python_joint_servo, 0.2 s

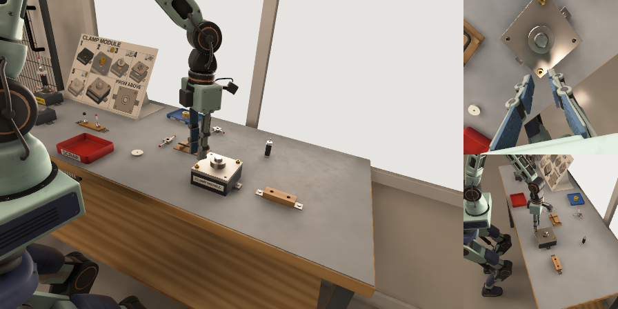R joints -6 17 -34 121 13 46 163, 390 -161 114, 0 0 -100, -33 -95 0, 28. Torso joints 303. Base. Camera -116 -554 468, 76 43 -49, 54 -83 11
arm.servo_j([-0.112, 0.300, -0.600, 2.105, 0.229, 0.802, 2.847])
arm.gripper.move(0.028)
torso.move(0.303)
base.move(0.000, 0.000, 0.000)

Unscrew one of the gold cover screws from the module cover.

arm.servo_j([-0.107, 0.337, -0.595, 2.125, 0.269, 0.754, 2.814])
